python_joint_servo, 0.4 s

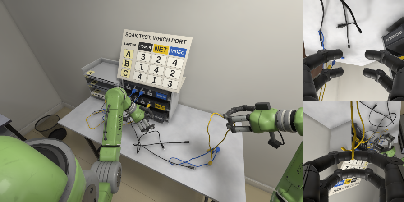R joints 9 -11 89 64 105 -141 -73, 531 -86 1165, 39 67 -64, -87 50 0, 0, tips 18 -8 131, 18 7 131, -18 5 131, -18 -5 131. L joints 24 -12 69 64 100 -146 -99, 524 230 972, 29 -54 -79, 88 47 0, 35, tips 19 26 131, 18 -25 131, -18 -25 131, -18 26 131. Torso joints 686. Base. Head 25 41. Camera 109 36 1540, 68 32 -66, 42 -91 0
right.servo_j([0.158, -0.189, 1.553, 1.119, 1.825, -2.465, -1.271])
right.gripper.move(0.000)
right.move_thumb(0.018, -0.008, 0.131)
right.move_index(0.018, 0.007, 0.131)
right.move_middle(-0.018, 0.005, 0.131)
right.move_ring(-0.018, -0.005, 0.131)
left.servo_j([0.428, -0.211, 1.196, 1.125, 1.740, -2.542, -1.731])
left.gripper.move(0.035)
left.move_thumb(0.019, 0.026, 0.131)
left.move_index(0.018, -0.025, 0.131)
left.move_middle(-0.018, -0.025, 0.131)
left.move_ring(-0.018, 0.026, 0.131)
torso.move(0.686)
base.move(0.000, 0.000, 0.000)
head.move(0.434, 0.721)

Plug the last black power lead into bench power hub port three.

right.servo_j([0.185, -0.197, 1.526, 1.127, 1.830, -2.458, -1.310])
right.move_thumb(0.018, 0.006, 0.122)
right.move_index(0.018, -0.014, 0.117)
right.move_middle(-0.018, -0.015, 0.117)
right.move_ring(-0.018, 0.014, 0.117)
left.move_thumb(0.019, 0.025, 0.131)
left.move_index(0.018, -0.026, 0.131)
left.move_ring(-0.018, 0.025, 0.131)
head.move(0.433, 0.722)
